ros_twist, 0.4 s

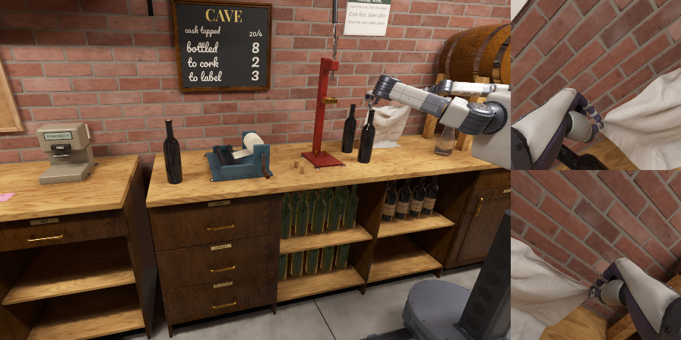R 763 -145 1190, 49 1 -87, 87 0 49, 0, tips 14 42 126, 16 54 126, 7 45 62, -10 43 56, -22 42 51. L 760 173 1188, 49 0 -87, -87 0 -49, 0, tips 15 -39 123, 17 -53 124, 7 -45 63, -10 -43 56, -22 -42 51. Base. Camera -735 1271 1480, 89 -23 -39, -24 -97 1

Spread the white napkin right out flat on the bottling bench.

right_twist: {linear: {x: -0.152, y: 0.000, z: -0.147}, angular: {x: 0.01, y: 0.12, z: 0.00}}
right_gripper: {position: 0.000}
right_thumb: {thumb_x: 0.000, thumb_y: 0.000, thumb_z: 0.000}
right_index: {index_x: 0.000, index_y: 0.000, index_z: 0.000}
right_middle: {middle_x: 0.000, middle_y: 0.000, middle_z: 0.000}
right_ring: {ring_x: 0.000, ring_y: 0.000, ring_z: 0.000}
right_little: {little_x: 0.000, little_y: 0.000, little_z: 0.000}
left_twist: {linear: {x: -0.150, y: -0.001, z: -0.146}, angular: {x: 0.00, y: 0.13, z: 0.00}}
left_gripper: {position: 0.000}
left_thumb: {thumb_x: 0.000, thumb_y: 0.000, thumb_z: 0.000}
left_index: {index_x: 0.000, index_y: 0.000, index_z: 0.000}
left_middle: {middle_x: 0.000, middle_y: 0.000, middle_z: 0.000}
left_ring: {ring_x: 0.000, ring_y: 0.000, ring_z: 0.000}
left_little: {little_x: 0.000, little_y: 0.000, little_z: 0.000}
cmd_vel: {linear: {x: 0.000, y: 0.000}, angular: {z: 0.000}}
